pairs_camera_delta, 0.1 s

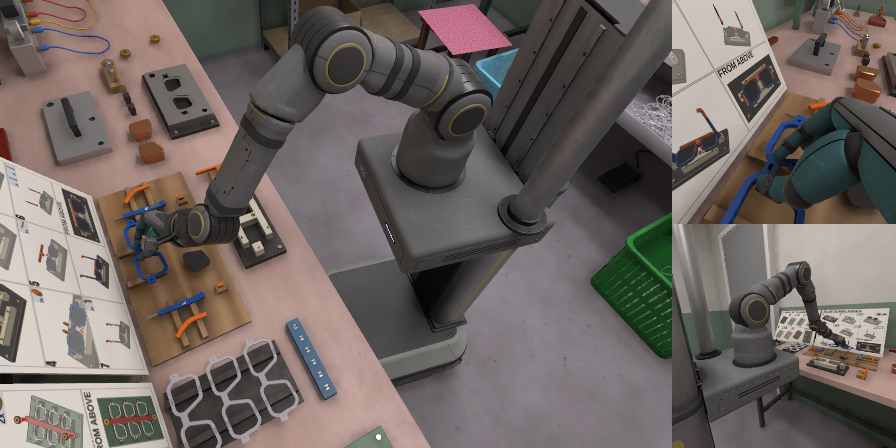R -361 45 811, -60 67 45, -48 -74 46, 10, tips 13 24 104, 13 54 105, 5 38 52. Base. Camera 1580, 9 -57 -82

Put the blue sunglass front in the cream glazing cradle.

position x=+50 y=-34 z=-1 rotation rx=+0.0 ry=+0.1 rz=+0.0 grip=-10 thumb thumb_x=+1 thumb_y=+9 thumb_z=-3 index index_x=+2 index_y=-10 index_z=-3 middle middle_x=+0 middle_y=+0 middle_z=+0 | base forward=+0 left=+0 turn_left=+0.0
